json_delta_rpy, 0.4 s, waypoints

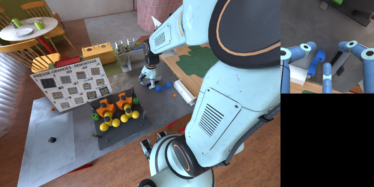R 374 -15 999, 0 1 -100, 100 -2 0, 46, tips 0 -31 147, 27 15 147, -27 16 147. Base. Camera 38 183 1489, 49 -21 -85, -38 -92 0

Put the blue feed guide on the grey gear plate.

{"arm": {"position": {"x": 20.3, "y": -58.7, "z": -10.7}, "rotation": {"roll": -0.5, "pitch": 0.2, "yaw": 29.0}, "grip": 0.34, "thumb": {"thumb_x": 0.0, "thumb_y": -1.5, "thumb_z": -0.1}, "index": {"index_x": 1.7, "index_y": 0.7, "index_z": 0.0}, "middle": {"middle_x": -1.3, "middle_y": 1.1, "middle_z": 0.0}}, "base": {"forward": 0.1, "left": 0.2, "turn_left": 0.0}}
